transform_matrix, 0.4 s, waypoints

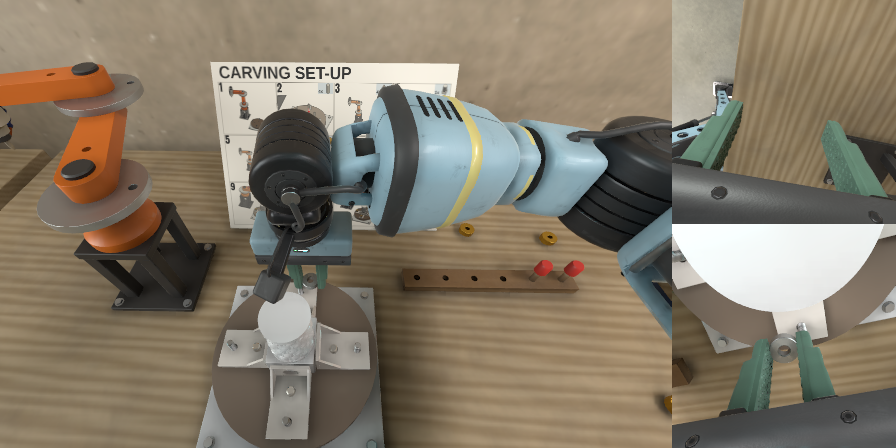R 420 37 97, 0 -1 -100, 2 100 -1, 22. L 262 480 207, 1 1 -100, 100 -2 1, 68. Base. Head 0 50. Camera 209 0 470, 64 0 -77, 0 -100 0
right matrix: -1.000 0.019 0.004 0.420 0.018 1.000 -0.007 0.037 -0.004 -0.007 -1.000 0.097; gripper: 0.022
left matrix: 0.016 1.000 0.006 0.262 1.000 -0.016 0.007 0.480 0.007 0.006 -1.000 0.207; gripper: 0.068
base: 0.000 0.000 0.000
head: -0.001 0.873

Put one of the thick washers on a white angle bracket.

right matrix: -1.000 0.018 0.007 0.420 0.018 1.000 -0.002 0.055 -0.007 -0.002 -1.000 0.091; gripper: 0.000
left matrix: 0.016 1.000 0.006 0.262 1.000 -0.016 0.006 0.480 0.007 0.006 -1.000 0.207
head: 0.001 0.873
